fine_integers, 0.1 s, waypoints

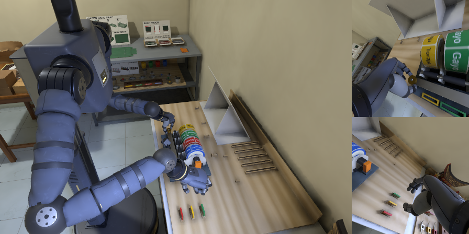R 446 -317 187, 0 0 -100, 99 13 0, 36, tips 15 21 124, 23 72 125, 6 73 125, -10 40 66, -22 39 60. L 363 136 77, 0 0 -100, -61 -79 0, 14, tips 14 -26 124, 16 -67 125, 6 -43 70, -10 -41 63, -22 -40 56. Base. Camera 358 -786 891, 4 78 -62, 100 -5 -1
44576,-31738,18706,20712,23608,11,3628,1482,2091,12386,2339,7181,12515,597,7255,12524,-998,3988,6636,-2161,3864,5991,36266,13631,7713,-29734,10104,22,1444,1421,-2553,12378,1585,-6665,12491,631,-4327,6986,-952,-4087,6309,-2150,-4047,5598,0,0,0

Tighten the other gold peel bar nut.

44533,-31647,18690,20711,23607,10,3685,1508,2072,12389,2343,7186,12513,666,7309,12480,-999,3992,6644,-2146,3860,5995,36313,13625,7783,-29732,10103,20,0,1521,-3468,12248,1630,-5719,12358,627,-4332,6962,-952,-4087,6234,-2138,-4047,5601,1,-1,7
